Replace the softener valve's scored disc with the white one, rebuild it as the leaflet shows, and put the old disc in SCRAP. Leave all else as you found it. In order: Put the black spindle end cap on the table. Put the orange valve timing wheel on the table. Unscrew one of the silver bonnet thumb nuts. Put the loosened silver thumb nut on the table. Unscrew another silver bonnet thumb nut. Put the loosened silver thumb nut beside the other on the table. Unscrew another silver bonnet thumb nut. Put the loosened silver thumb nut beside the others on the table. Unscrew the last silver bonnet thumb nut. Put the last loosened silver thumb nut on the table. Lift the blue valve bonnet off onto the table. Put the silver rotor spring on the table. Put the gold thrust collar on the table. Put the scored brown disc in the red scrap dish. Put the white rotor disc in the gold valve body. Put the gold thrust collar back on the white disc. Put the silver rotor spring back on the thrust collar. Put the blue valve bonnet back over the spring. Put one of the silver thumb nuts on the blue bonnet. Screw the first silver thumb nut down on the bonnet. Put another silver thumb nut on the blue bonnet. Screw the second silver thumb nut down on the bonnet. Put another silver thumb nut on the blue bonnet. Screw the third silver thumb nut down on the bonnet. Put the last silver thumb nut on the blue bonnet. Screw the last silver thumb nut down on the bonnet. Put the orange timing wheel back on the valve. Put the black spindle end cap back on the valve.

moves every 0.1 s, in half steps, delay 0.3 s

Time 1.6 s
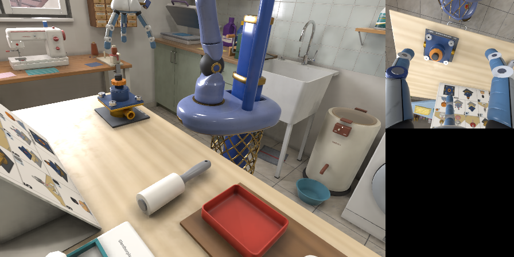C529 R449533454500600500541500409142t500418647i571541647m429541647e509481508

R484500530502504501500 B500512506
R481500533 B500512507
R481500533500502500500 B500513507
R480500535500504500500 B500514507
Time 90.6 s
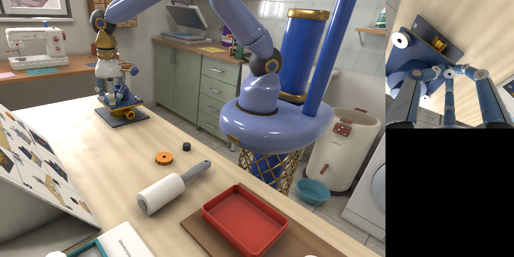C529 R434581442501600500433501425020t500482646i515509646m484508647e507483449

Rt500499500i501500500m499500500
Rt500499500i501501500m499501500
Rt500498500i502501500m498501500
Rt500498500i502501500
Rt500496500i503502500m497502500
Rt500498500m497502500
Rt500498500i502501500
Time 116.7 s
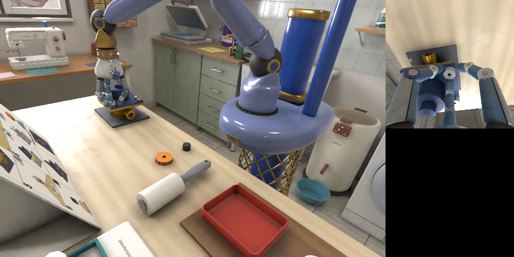C529 R434581442501600500400501499030t500477646i520511646m480512647e508484444

Rt500506500i495497500m501499500
Rt500501499i499499499m502499499
R500500500t500505497i494496496m508496496
Rt500509495i489493493m513493493
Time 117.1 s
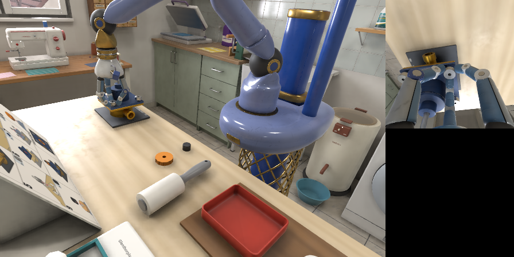C529 R434581442501600500400501499021t500482648i516510648m483510648e508484444

R500498500500478500500m512493494
R500498500500436500500
R502496501500402500500i490494495
R502496501500390500500t500510495i489493494m513493493
R500496500500410500500t500511495i487492493m515492492
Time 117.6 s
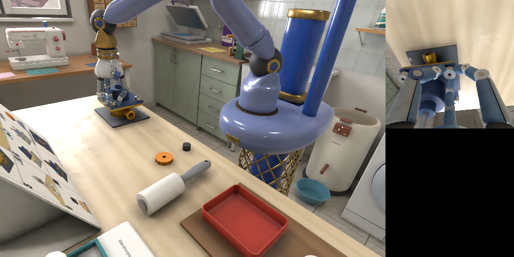C529 R434581442501600500401501487020t500482647i515509646m484509647e508484445

R500494500500452500500t500512494i486491492m517492491
hold
hold
hold
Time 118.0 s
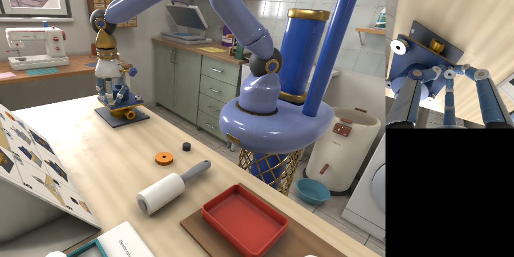C529 R434581442501600501432501427019t500483646i515509646m484508647e507483449

hold
R500500500
hold
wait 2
Rt500508497i491493495m511495495
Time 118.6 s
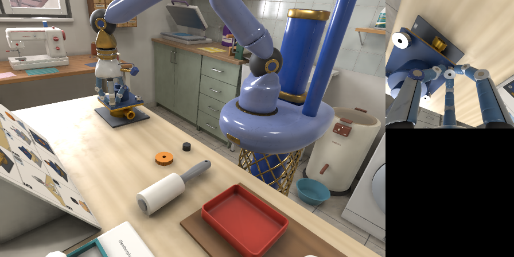C529 R434581442501600501433501425019t500483647i515509646m485509647e507483449

Rt500502499i498498499m503499499
Rt500499500i501500500m499500500
Rt500499500i501501500m499501500
Rt500498500i501501500m499501500
Rt500498500i502501500m498501500
Rt500496499i503502499m497502499
Ri503502500
Rt500498500i502501500m498502500
hold
R502498501500514500500i501500500
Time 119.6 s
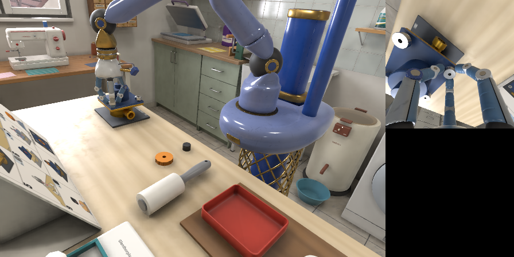C529 R434581442501600501433501425029t500477646i519512646m481511646e507483449

R500498500500554500500
R501498498500592500500t500499500
R501500498500610500500
R500500500500598500500
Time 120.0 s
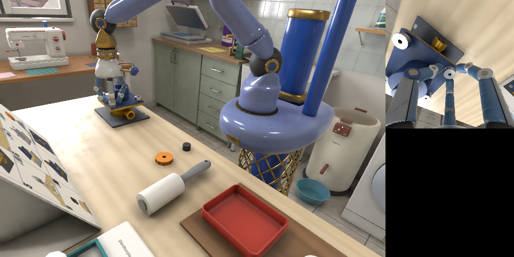C529 R434581442501600500427501432031t500477647i520512646m480512647e507483448

R500500500500556500500
R500500500500518500500
hold
hold
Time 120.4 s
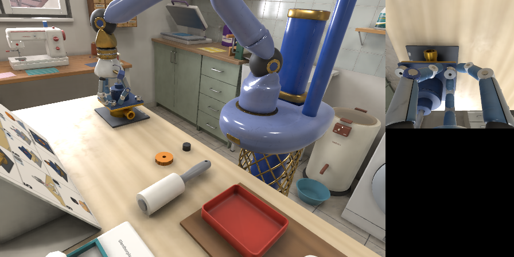C529 R434581442501600500400501498032t500476647i520512646m480512647e508484444

Rt500504500i497498500m503498500
Rt500505500i496498500m504497500
Rt500505500m504497500
Rt500505500i496498500m505497500
Rt500505500i496498500m501500500
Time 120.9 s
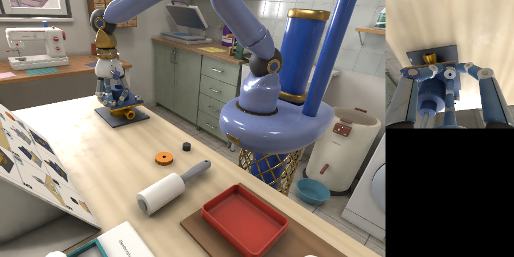C529 R434581442501600500400501499027t500479647i519511646m482511647e508484444

Rt500500499i499499500
Rt500504498i495497498m506496497
Rt500508496i491494495m512492494
R500500500500486500500i490494494
R500498500500446500500
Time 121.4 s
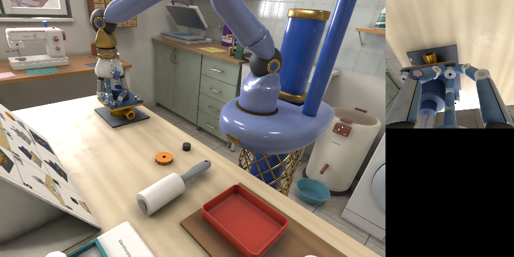C529 R434581442501600500400501499022t500482646i516510647m483510647e508484444

R500496500500408500500i491494495
R500496500499392502500t500509496i491493495m513494494
R500496500499402502500t500510495i489492494m515494492
R500496500500442500500t500512495i488491493m516493492
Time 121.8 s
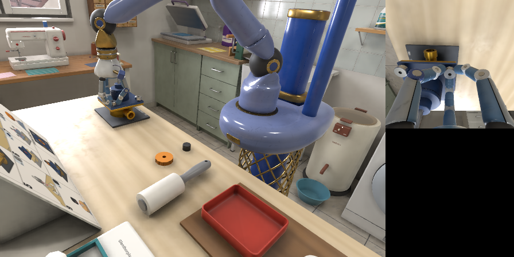C529 R434581442501600500407501463020t500482646i515510646m484508647e508483446

hold
R500496500500498500500
hold
hold
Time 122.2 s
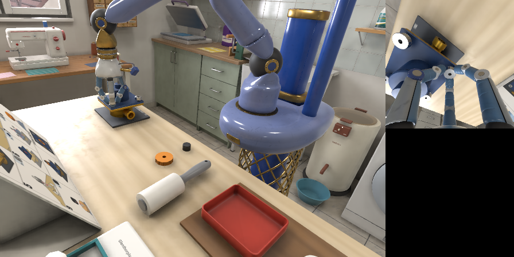C529 R434581442501600500434501425019t500483646i515509646m485508647e507483450

R500500500
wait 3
Rt500509496i490493495m512494494
Rt500503499i497497499m504498499
Rt500499500i501500500m499500500
Rt500499500i501501500m499501500
Rt500498499i501501499m499501499
Rt500498500i502501500m498501500
Rt500496500i503502500m497502500
Rm497502500
Ri502501500
hold
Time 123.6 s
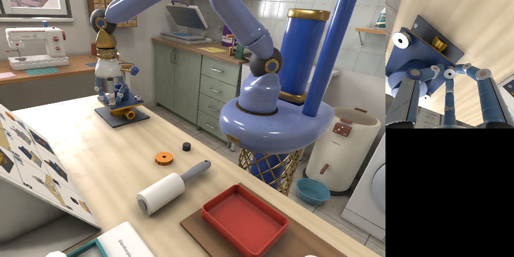C529 R434581442501600500433501425028t500478647i519511646m481510647e507483450

R500498500500508500500i501500500
R501498498500546500500
R501498498500588500500
R501500498500608500500
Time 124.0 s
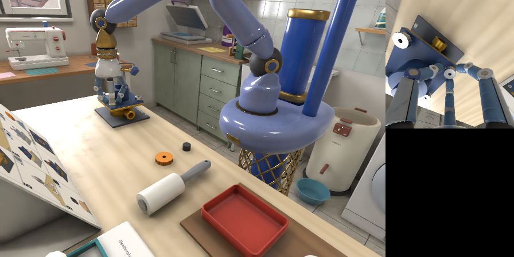C529 R434581442501600500432501427031t500477647i520512646m480511647e507483449

R500500500500602500500
R500500500500566500500
hold
hold
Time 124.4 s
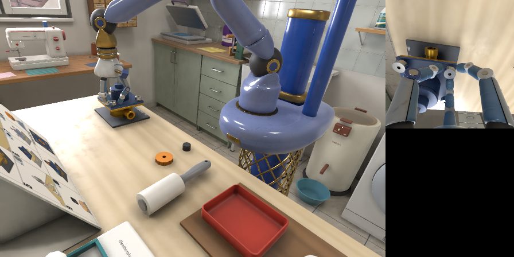C529 R434581442501600500401501488031t500477647i520512646m480512647e508483445

R500500500500500500500
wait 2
Rt500503500i498499500m503499500
Rt500505500i496498500m505498500
Rt500505500
Rt500505500i496498500m504497500
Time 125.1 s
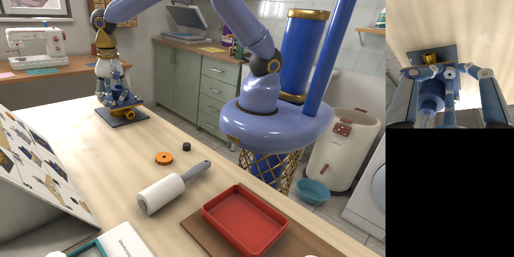C529 R434581442501600500400501499030t500477647i520512646m480511647e508483444

Rt500505500i496497500m500499500
Rt500500499
R500500500500492500500t500503499i498499499m504497498
R500500500500454500500t500507497i493496496m511494495
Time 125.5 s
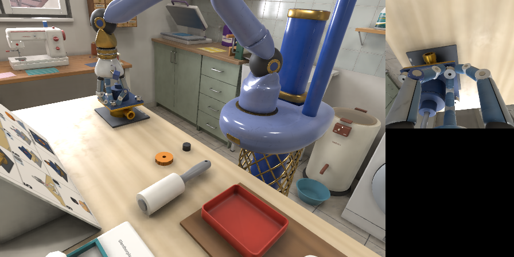C529 R434581442501600500400501499022t500482647i516510647m483510647e508483444

R500498500500412500500t500510496i490494495m514492494
R500498500500392500500t500510495i490493494m514493493
R500496500500396500500t500511495i489492494m515492493
R500496500500434500500t500512494i488492493m516491491
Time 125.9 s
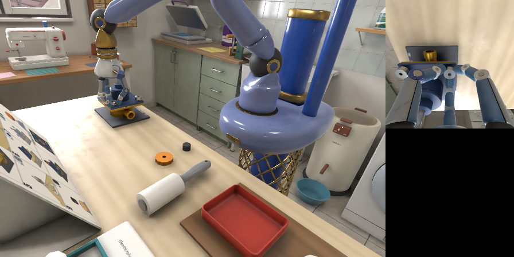C529 R434581442501600500406501466020t500483647i514509646m483509647e508483446

Rt500513494i487492493
hold
hold
hold
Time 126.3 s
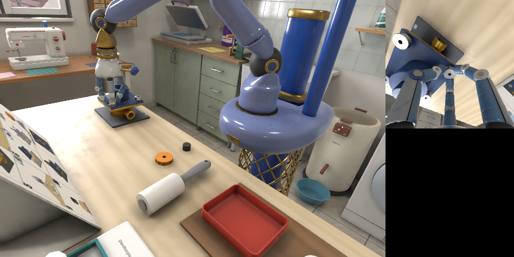C529 R434581442501600501434501425019t500483647i514509646m484509647e508483449

R500500500500500500500
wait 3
Rt500508497i492495496m510494496
Rt500501499i499499499m502499499
Rt500499500i501500500m499500500
Rt500499500i501501500m499501500
Rt500498500i501501500m499501500
Rt500498500i502501500m498501500
Rt500495499i504502500m496502499
Rm497501499
hold
Ri502501500
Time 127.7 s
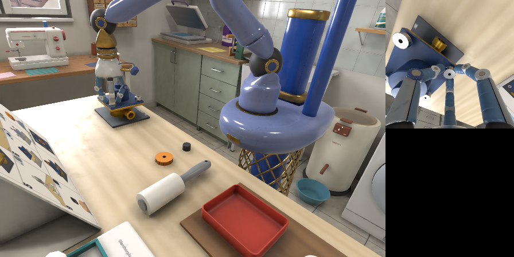C529 R434581441501600501433501425025t500479647i517510646m482511647e507483449

R500498500500518500500
R500498500500560500500
R500500500500594500500
R501500498500608500500
